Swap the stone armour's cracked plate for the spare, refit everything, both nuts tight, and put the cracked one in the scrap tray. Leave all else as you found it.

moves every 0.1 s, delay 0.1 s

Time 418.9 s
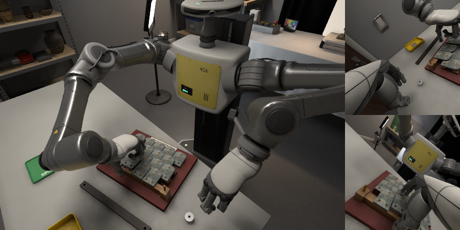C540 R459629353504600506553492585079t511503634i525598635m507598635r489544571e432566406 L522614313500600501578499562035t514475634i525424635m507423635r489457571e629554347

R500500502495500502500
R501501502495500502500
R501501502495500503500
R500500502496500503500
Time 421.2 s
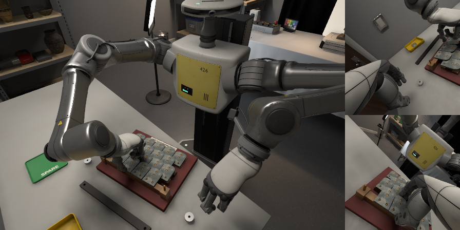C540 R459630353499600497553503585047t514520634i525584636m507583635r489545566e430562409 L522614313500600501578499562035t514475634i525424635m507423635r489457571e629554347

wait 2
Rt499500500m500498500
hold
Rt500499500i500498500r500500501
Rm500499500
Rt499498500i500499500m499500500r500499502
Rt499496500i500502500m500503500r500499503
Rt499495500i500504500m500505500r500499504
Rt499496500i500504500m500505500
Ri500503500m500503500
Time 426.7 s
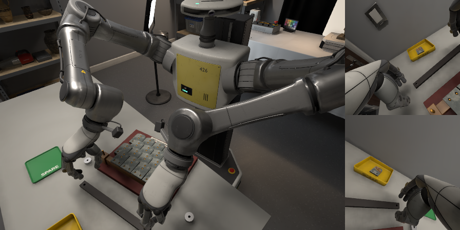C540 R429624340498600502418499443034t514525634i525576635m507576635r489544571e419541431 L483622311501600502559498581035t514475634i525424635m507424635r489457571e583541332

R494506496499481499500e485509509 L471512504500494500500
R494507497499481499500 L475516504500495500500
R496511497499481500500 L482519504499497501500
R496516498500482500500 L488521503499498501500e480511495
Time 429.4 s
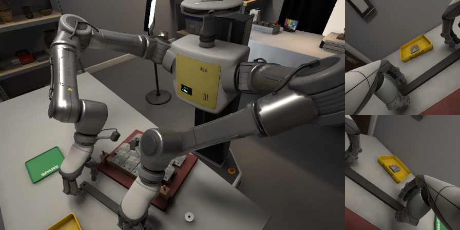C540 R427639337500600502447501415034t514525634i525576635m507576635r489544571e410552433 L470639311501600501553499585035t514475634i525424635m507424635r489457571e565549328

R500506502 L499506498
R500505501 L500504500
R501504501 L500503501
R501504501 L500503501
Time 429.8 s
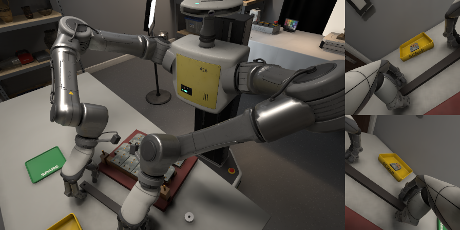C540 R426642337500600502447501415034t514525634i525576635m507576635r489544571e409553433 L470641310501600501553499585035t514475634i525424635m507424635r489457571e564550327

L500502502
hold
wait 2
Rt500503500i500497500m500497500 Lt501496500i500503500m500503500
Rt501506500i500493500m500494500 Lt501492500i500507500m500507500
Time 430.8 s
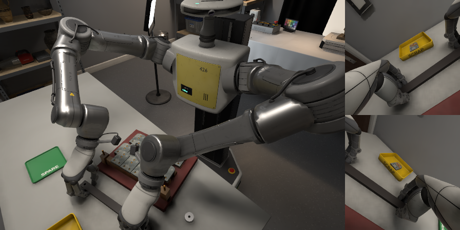C540 R427642337500600501447501415019t516533635i526568636m507569636r489544571e409554432 L470642310501600501553499585020t515468635i526432636m507432636r489457571e564551327

Rt500504498i499495499m500496498r500500498 Lt501490497i500503499m500504498r500500498
Rt501510497i499494499m500495498r500500497 Lt501485495i499505498m500505497r500500497
Rt501512497i499494498r500500497 Lt501486496r500500497
Rt501512497i499493498m500495498r500500497 Lt501487497m499506498r500500497
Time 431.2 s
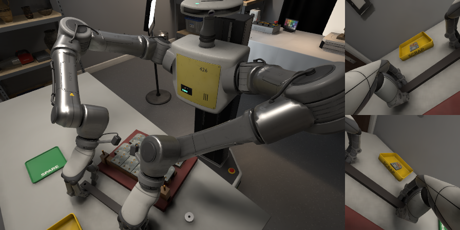C540 R427642337500600501447501415018t516533634i525567636m507567635r489544569e409554432 L470642310501600501553499585018t516466634i526433635m507432635r489457569e564551327

Rt501512497m500494498r500500497 Lt501487497r500500497
Rt501512497r500500497 Lt501487497r500500497
Rt501512497r500501497 Lt501488496r500499497
Rt501512497r500501497 Lt501488496r500499497
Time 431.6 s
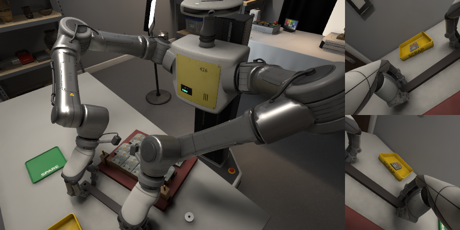C540 R427642337500600501447501415018t516533634i525567635m507567635r489544565e409554432 L470642310501600501553499585017t516466634i525433635m506432635r489456565e564551327

Rt501512497r500501497 Lt501488496r500499497
Rt501512497r500501497 Lt501488496r500499497
Rt501512497 Lt501488497
Rt501511497r500501498 Lt500488497r500499499
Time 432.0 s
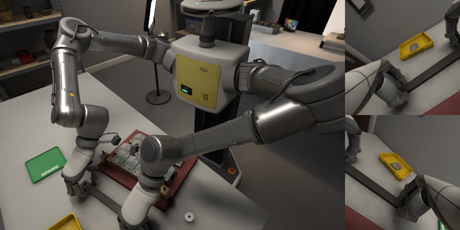C540 R427642337500600501447501415017t516533634i525567635m507567635r489545561e409554432 L470642310501600501553499585017t516466634i525433635m506433635r489455561e564551327

R500499502t501511497r500501499 Lt500488497r500498499
R500498501t501512497 L500498501t500488497
R500496501t501512497 L500496501t500488496
Rt501512497 L501495501t500488496
R501494501t501511497 L501494502t500488496
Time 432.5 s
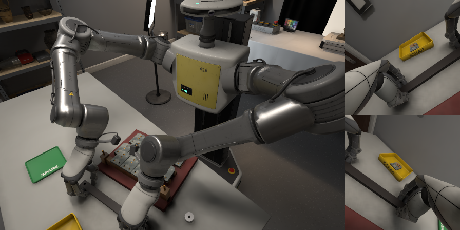C540 R426641337500600502447501415017t516533634i525567635m507567635r489546560e409553433 L470641310501600501553499585017t516466634i525433635m506433635r489453560e564550327

R501492501t501511497 L501492502t500488497
R501492501t501511497 L500492501t500488497
Rt501511497 Lt500488497
Rt501512497 Lt500488497
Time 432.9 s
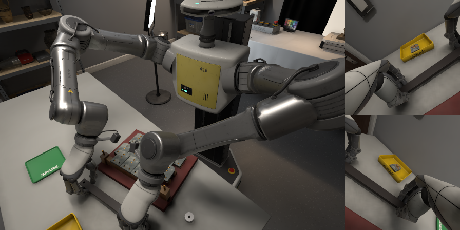C540 R427639337500600502447501415018t516533634i525567635m507567635r489546560e410552433 L470639310501600501553499585018t516466634i525433635m506433635r489453560e565549327

Rt501512497 Lt500488496
Rt501512497 Lt500488496
Rt501512497 L500498502t500488496
Rt501512497 Lt500488497
Rt501512496 Lt500488497
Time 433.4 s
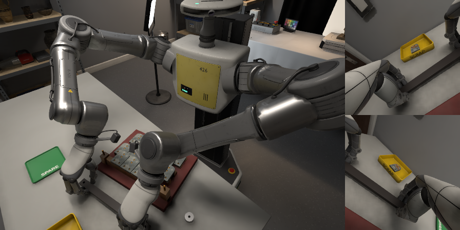C540 R427639337500600502447501415018t516533634i525567635m507567635r489546560e409552433 L470639310501600501553499585018t516466634i525433635m506433635r489453560e565549327

Rt501512496 L500499501t499488497
Rt501512496 Lt499488497
R501495501t500511497 L500496501t499488496
R501487503t500511497 L501487503t499488496m500507497
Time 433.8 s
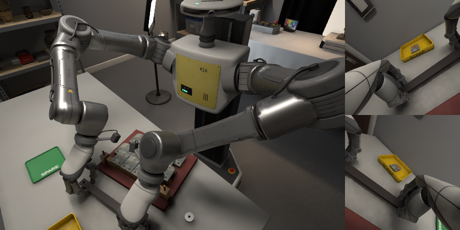C540 R427639337500600502447501415017t516533634i525567635m507567635r489546560e410552433 L470639310501600501553499585018t516467634i525433635m506433635r489453560e565549327

R502479504t500512497 L502479504t499488496e503488506
R504475506t500512497 L503475506t499488497e504486507
R505476508t501512497 L504476507t499488497e505487507
R506477510t501512497 L505477510t499488497e506487507
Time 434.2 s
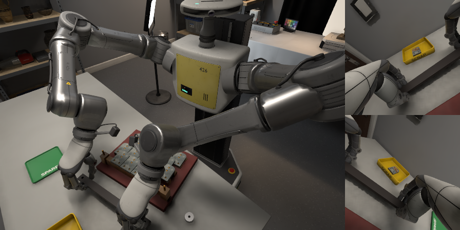C540 R428631338500600501447501415018t516533634i525567635m507567635r489546560e410548437 L471631311501600501553499585018t516467634i525433635m506433635r489453560e568544330

R508479513t501512497 L507479514500500500500t499487497e507488507
R510480518t501512497 L510479518t499487497e510488507
R513482522t501512497 L513481523t499487497e511488507
R516485526t501512497 L516484527t499488496e512489507
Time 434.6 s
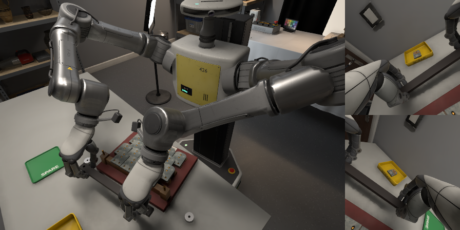C540 R431623344499600501447501415018t516533634i525567635m507567635r489546560e410542443 L474623317500600501553499585017t516467634i525433635m506433635r489453560e573538333

R518490529t501512497 L519489530t499488496e513492506
R519496532t501512497 L520496532t499488496e512495504
R517500529t501512497 L517501528t499488497e508497502
R510501517t501512497 L510501517t499488497
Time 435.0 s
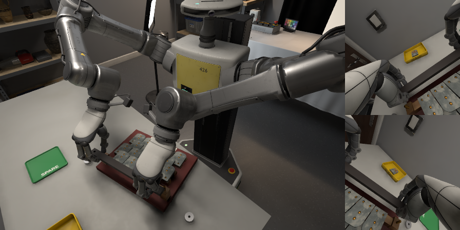C540 R438620356499600501447500415018t516533634i525567635m507567635r489546560e410536449 L482619329500600500553500585017t516467634i525433635m506433635r489453560e579536335

R503501506t501512497 Lt499488497
Rt501512497i500494499 Lt499487497m500506498
Rt501512497 Lt498487497
Rt501512496 Lt498488497
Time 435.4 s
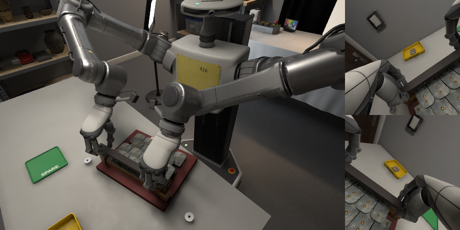C540 R440620358500600501447501415018t516533634i526567636m507567635r489546560e410536449 L483620331501600501553499585017t516467634i525433635m507433635r489453560e579535336

Rt501512497i499494498 Lt498488496
Rt501512497 Lt498488496
Rt501512497 Lt498488496
Rt501512496 Lt498488496
Rt501512496 L500500501t498488496
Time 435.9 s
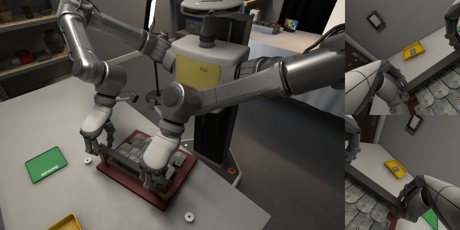C540 R440620358500600501447501415017t516533634i526567636m507567635r489546560e410536449 L483620331501600501553499585017t516466634i525433635m507433635r489453560e579535336

R501500501t501512497 L501501501500500501500t498488497
R501501501500500501500t501512497 L501502501t498488497
R501502501t501512497 L501503501t498488497
R500502500t501512497 L500503501t498488496
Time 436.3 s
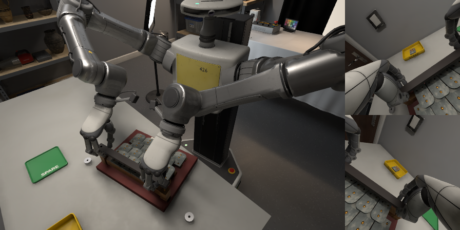C540 R440621358499600502447501416017t516533634i526567636m507567635r489546560e410536449 L483621331500600501553499585018t516467634i525433635m507433635r489453560e579536335

R499502500t501512497 L500503501t498488496
R499502500t501512497 L500502501t498488497
R500501501t501512497 Lt498488497
Rt501512496 Lt498488497
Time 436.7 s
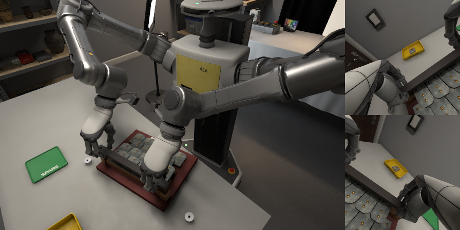C540 R439622358499600502447501415018t516533634i526567636m507567635r489546560e410537448 L483622331500600501553499585018t516467634i525433635m507433635r489453560e579537334

L501499501t498488496m500506497
Lt498488497
Lt498488496
Lt498488497
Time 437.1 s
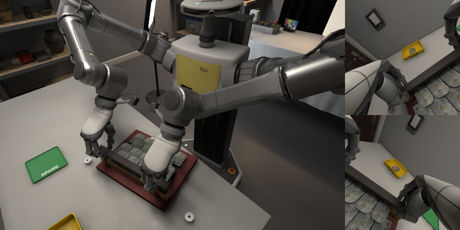C540 R440622358499600502447501415017t516533634i526567636m507567635r489546560e410537448 L484622331500600501553499585017t516466634i525433635m507433635r489453560e579537334

Lt498488497
Lt498488497
Lt498488497
Lt498488497
R500500502499499499500 L500500501t498488497
R500502502 L500501501t498488497
R500503501 L500501501t498488496
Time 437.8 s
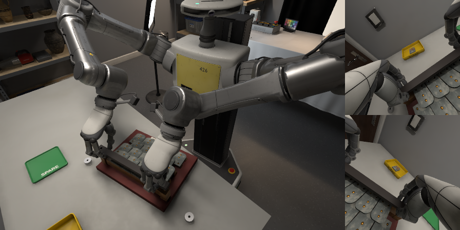C540 R440622358500600501447500415017t516533634i526567636m507567635r489546560e409537449 L484622331500600501553499585017t516466634i525433635m507433635r489453560e579537334

R500502501 L501502501500500501500t498488496
R501502501 L501502501t498488496
Lt497488497
L500500501t497488497
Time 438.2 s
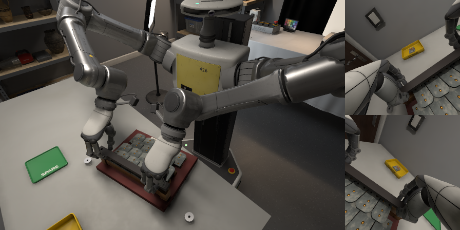C540 R440624358500600501447500415017t516533634i526567636m507567635r489546560e409538448 L484623331499600501553500585017t516466634i525433635m507433635r489453560e579538334

Lt497488497
Lt497488497
Lt497488497
Lt497488497
Lt497488497
Lt497488497
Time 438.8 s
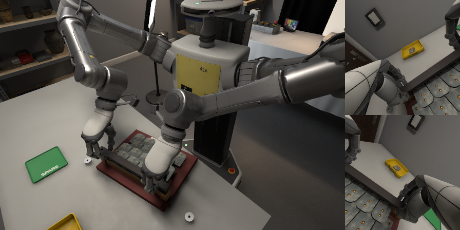C540 R440624358500600501447500415017t516533634i526567636m507567635r489546560e409538448 L483624331499600501553500585017t516467635i525433635m507433635r489453560e579538334

Lt497488496
Lt497488496
Lt497488496
Lt497488497
R500502501 L500501501t497488497
R500505501 L500504501t497488497
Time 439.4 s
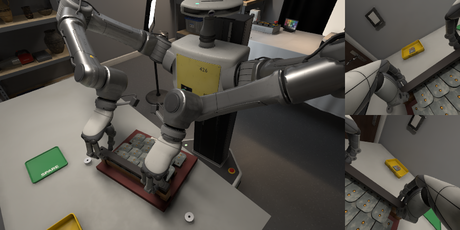C540 R440624358500600501447500415017t516533634i526567636m507567635r489546560e409538448 L483624331499600501553500585018t516467634i525433635m507433635r489453560e579538334

R500507501 L500507501t497488497
R500508502 L500508501t497488497
R501507502 L500507501t497488496
R501505501e501501496 L500505501t497488496
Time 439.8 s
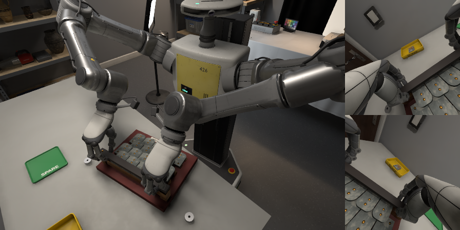C540 R440627358500600501447500415017t516533634i526567636m507567635r489546560e409539447 L483627331499600501553499585018t516467634i525433635m507433635r489453560e578540332

R501503501 L500502501t497488496
R501502501 L500502501t497488497
Lt497488497
Lt497488497
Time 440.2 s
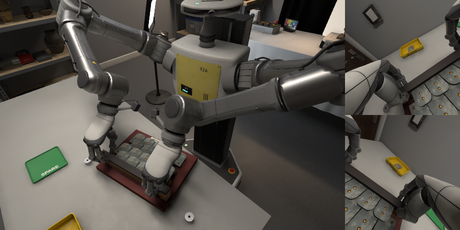C540 R440629358500600501447500415017t516533634i526566636m507567635r489546560e409539446 L483628331499600501553500585018t516467634i525433635m507433635r489453560e577541332

Lt497487496
L500500501t497487496
Lt497487496
Lt497487496
Lt497488496
Lt497488496
Lt497487496
Lt497487497
Rt501507499i499497499m499497499 Lt498493498i500502499m500503499
Rt500501500i500499500m500499500 Lt500499500i500501500m500501500
Rt500499500i500501500m500501500 Lt500501500i500499500m500499500
hold
Rt500499500i500501500m500501500 Lt500501500i500499500m500499500
Ri500501500m500501500 Li500498500m500499500
Rt499496500i500505500m500505500 Lt499504499i500495500m500495500
